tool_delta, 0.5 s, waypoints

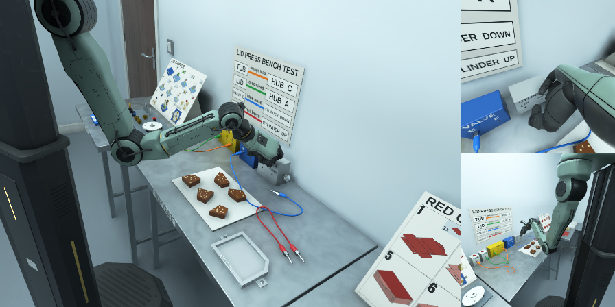R 165 540 949, 6 87 49, 97 6 -24, 16, tips 22 32 129, 23 81 131, 8 52 89, -14 48 80. Base. Camera 641, 4 49 87, 100 -8 0

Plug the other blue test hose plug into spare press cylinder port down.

R419595480528501441501t500499499i500501499m499500500r500500500 B500500500
